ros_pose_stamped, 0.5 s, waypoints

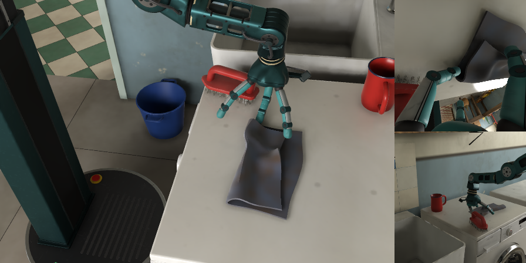R 585 -25 25, -13 -41 -90, -16 -89 43, 117, tips 0 -8 153, 83 48 147, -83 48 147. Camera 672 -850 807, -20 68 -70, 97 22 -7
pose: {position: {x: 0.5848, y: -0.0251, z: 0.0248}, orientation: {x: 0.971, y: -0.095, z: -0.048, w: 0.214}}
gripper: {position: 0.1166}
thumb: {thumb_x: 0.0000, thumb_y: -0.0083, thumb_z: 0.1528}
index: {index_x: 0.0830, index_y: 0.0479, index_z: 0.1473}
middle: {middle_x: -0.0828, middle_y: 0.0478, middle_z: 0.1471}

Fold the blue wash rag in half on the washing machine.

pose: {position: {x: 0.5783, y: -0.0308, z: 0.0237}, orientation: {x: 0.966, y: -0.125, z: -0.054, w: 0.220}}
thumb: {thumb_x: 0.0000, thumb_y: -0.0085, thumb_z: 0.1529}
index: {index_x: 0.0832, index_y: 0.0481, index_z: 0.1474}
middle: {middle_x: -0.0829, middle_y: 0.0476, middle_z: 0.1467}
